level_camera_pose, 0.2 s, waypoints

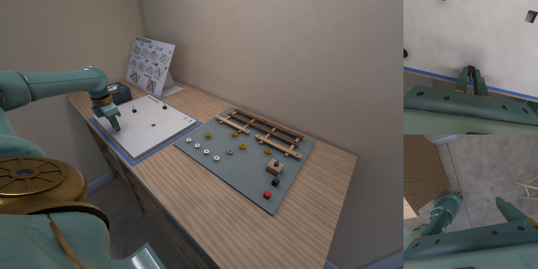R 536 212 -201, 0 100 0, 73 0 -69, 110. L -364 419 567, -1 99 11, 72 8 -69, 15. Base. Camera 1310, 0 63 77, 100 0 0
R634553200500600500573500431110 L409605392499599511572508431015 B500500500

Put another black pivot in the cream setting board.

L409605391500600509573506432000
